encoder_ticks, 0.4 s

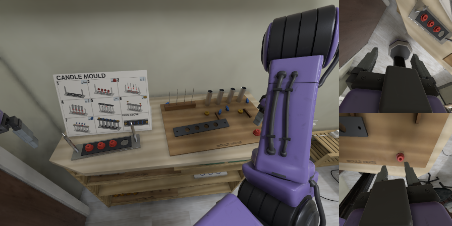R joints 151 19 -68 101 43 -63 -57, 252 -646 958, 0 1 -100, -17 -99 -2, 48. L joints 158 14 23 90 5 -90 49, 511 185 1106, 0 0 -100, 0 -100 0, 94. Torso joints 705. Base. Head -34 43. Camera 118 -47 1426, 60 -41 -69, -56 -83 0
3764,2266,1274,3199,2536,1329,1396,48,3843,2207,2310,3067,2105,1028,2610,94,705,0,0,2048,1660,2541

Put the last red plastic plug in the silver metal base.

3732,2334,1283,3174,2536,1387,1386,43,3843,2207,2309,3068,2105,1028,2610,94,705,0,0,2048,1660,2541
